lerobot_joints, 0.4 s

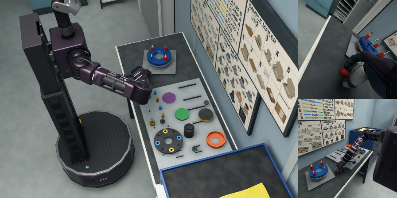R joints 80 44 -118 123 -145 35 -135, 382 -39 15, 0 0 -100, 50 86 0, 37, tips 12 14 105, 20 64 105, 6 64 105, -8 34 55, -18 33 50. Torso joints 591. Base. Camera 129 -1400 1577, 12 61 -78, 96 -28 -7
{"j1.pos": 79.7, "j2.pos": 44.3, "j3.pos": -117.6, "j4.pos": 122.9, "j5.pos": -144.9, "j6.pos": 35.2, "j7.pos": -134.9, "grip.pos": 45, "thumb_x.pos": 12.0, "thumb_y.pos": 14.4, "thumb_z.pos": 104.9, "index_x.pos": 19.9, "index_y.pos": 63.5, "index_z.pos": 105.5, "middle_x.pos": 5.7, "middle_y.pos": 63.9, "middle_z.pos": 105.2, "ring_x.pos": -8.1, "ring_y.pos": 33.9, "ring_z.pos": 55.4, "little_x.pos": -17.9, "little_y.pos": 33.0, "little_z.pos": 50.3, "t1.pos": 590.8, "forward.pos": 0.0, "left.pos": 0.0, "turn_left.pos": 0.0}

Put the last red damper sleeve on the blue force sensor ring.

{"j1.pos": 79.7, "j2.pos": 44.3, "j3.pos": -117.6, "j4.pos": 122.9, "j5.pos": -144.9, "j6.pos": 35.2, "j7.pos": -134.9, "grip.pos": 31, "thumb_x.pos": 13.0, "thumb_y.pos": 20.4, "thumb_z.pos": 104.9, "index_x.pos": 19.9, "index_y.pos": 57.4, "index_z.pos": 105.5, "middle_x.pos": 5.7, "middle_y.pos": 58.9, "middle_z.pos": 105.2, "ring_x.pos": -8.2, "ring_y.pos": 33.8, "ring_z.pos": 55.0, "little_x.pos": -18.0, "little_y.pos": 32.8, "little_z.pos": 49.7, "t1.pos": 590.1, "forward.pos": -0.2, "left.pos": -0.1, "turn_left.pos": 0.0}
